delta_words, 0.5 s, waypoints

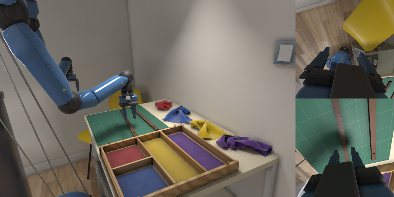R -127 427 1017, 0 100 0, 95 0 30, 40. L -633 381 1535, 0 100 1, 100 0 2, 94. Base. Camera 1286, -2 31 95, 100 7 0

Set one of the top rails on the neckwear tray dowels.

R left 2 down 54 away 2 tipaway 0 L right 0 B500500500
